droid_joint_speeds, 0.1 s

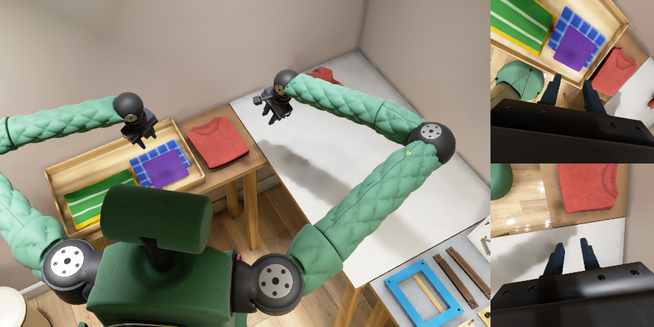R joints 105 49 -112 106 101 -59 -76, 787 -184 222, 11 29 -95, 76 59 27, 30. L joints 92 58 -89 129 -97 85 -56, 632 211 262, 17 -5 -98, 78 -60 16, 40. Torso joints 703. Base. Camera -388 -251 1620, 57 8 -82, 8 -100 -4

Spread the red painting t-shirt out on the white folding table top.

[-0.01, 0.01, 0.00, -0.01, 0.01, 0.00, -0.01, 0.73, 0.00, -0.01, 0.00, -0.01, 0.00, 0.01, 0.01, 0.64, 0.000, 0.011, -0.007, -0.22]
